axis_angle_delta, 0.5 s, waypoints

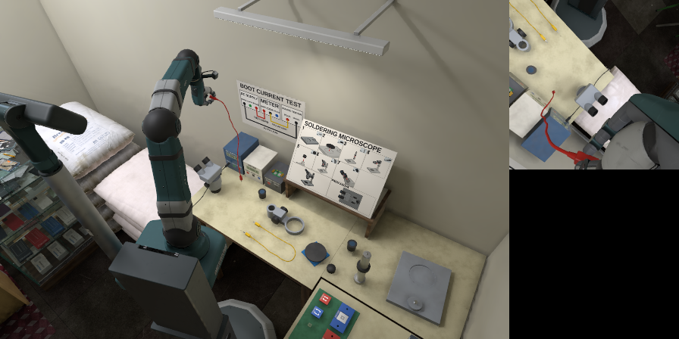R 618 96 1397, 77 -18 -61, -53 35 -77, 1, tips 15 35 125, 16 57 126, 7 45 62. Base. Camera -416 -466 2156, 64 26 -72, 28 -96 -9

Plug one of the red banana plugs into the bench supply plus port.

position: -1.3 1.3 -2.9; rotation: -0.21 0.80 0.57 0.4; gripper: 0.0; thumb: 0.1 1.0 -0.3; index: 0.1 -0.9 -0.3; middle: 0.0 0.0 0.0
base: -0.1 0.0 0.0
